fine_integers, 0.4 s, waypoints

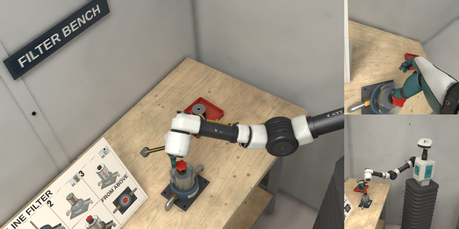R 663 -168 162, 0 0 -100, 30 -95 0, 63, tips 25 6 124, 24 84 125, 6 84 125, -10 40 66, -21 39 60. Base. Camera 454 575 1254, 16 -64 -75, -99 -11 -12
66335,-16771,16238,-31033,-4760,25,6341,2493,566,12449,2426,8414,12536,634,8400,12486,-1029,3985,6615,-2149,3871,5989,0,0,0

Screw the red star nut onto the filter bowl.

63781,-17843,16311,-31030,-4806,23,5449,1482,1471,12409,2430,8407,12537,624,8473,12570,-1033,3981,6606,-2129,3865,5991,-4,-32,-11
